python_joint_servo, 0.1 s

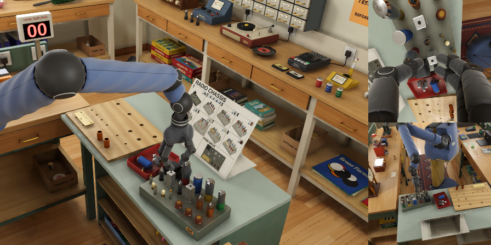R joints 36 137 -65 104 -60 33 -43, 199 -917 181, 6 2 -100, -47 89 -1, 24, tips 0 -24 177, 15 23 179, -15 22 178. Torso joints 605. Base. Camera -1025 -982 1127, 85 3 -53, 8 -99 6
arm.servo_j([0.627, 2.390, -1.129, 1.808, -1.042, 0.583, -0.744])
arm.gripper.move(0.024)
arm.move_thumb(0.000, -0.024, 0.177)
arm.move_index(0.015, 0.023, 0.179)
arm.move_middle(-0.015, 0.022, 0.178)
torso.move(0.605)
base.move(0.000, 0.000, 0.000)

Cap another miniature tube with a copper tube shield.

arm.servo_j([0.637, 2.389, -1.071, 1.897, -1.037, 0.552, -0.689])
arm.move_thumb(0.000, -0.023, 0.177)
